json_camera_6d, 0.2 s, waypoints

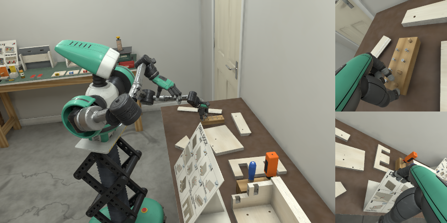R 4 -59 1351, 8 88 48, 97 5 -25, 96, tips 15 -12 123, 21 106 124, 4 106 125, -13 107 122, -28 104 102. L 242 45 1819, 8 87 48, -63 42 -65, 9, tips 15 -30 124, 15 -63 125, 6 -44 75, -10 -40 66, -21 -39 59. Base. Camera 971, -8 -88 -48
{"right": {"position": [0.004, -0.059, 1.351], "rotation": [0.241, -0.480, 0.844, 0.967, 0.049, -0.248], "gripper": 0.096, "thumb": [0.015, -0.012, 0.123], "index": [0.021, 0.106, 0.124], "middle": [0.004, 0.106, 0.125], "ring": [-0.013, 0.107, 0.122], "little": [-0.028, 0.104, 0.102]}, "left": {"position": [0.242, 0.045, 1.819], "rotation": [0.770, 0.254, -0.585, -0.633, 0.417, -0.652], "gripper": 0.009, "thumb": [0.015, -0.030, 0.124], "index": [0.015, -0.063, 0.125], "middle": [0.006, -0.044, 0.075], "ring": [-0.010, -0.040, 0.066], "little": [-0.021, -0.039, 0.059]}, "base": [0.000, 0.000, 0.000]}

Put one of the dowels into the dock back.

{"right": {"position": [0.003, -0.060, 1.351], "rotation": [0.241, -0.480, 0.844, 0.967, 0.049, -0.248], "gripper": 0.096, "thumb": [0.015, -0.012, 0.123], "index": [0.021, 0.106, 0.124], "middle": [0.004, 0.106, 0.125], "ring": [-0.013, 0.107, 0.122], "little": [-0.028, 0.104, 0.102]}, "left": {"position": [0.243, 0.047, 1.819], "rotation": [0.771, 0.255, -0.584, -0.632, 0.420, -0.651], "gripper": 0.009, "thumb": [0.015, -0.030, 0.124], "index": [0.015, -0.064, 0.125], "middle": [0.006, -0.043, 0.075], "ring": [-0.010, -0.040, 0.066], "little": [-0.021, -0.039, 0.059]}, "base": [0.000, 0.000, 0.000]}
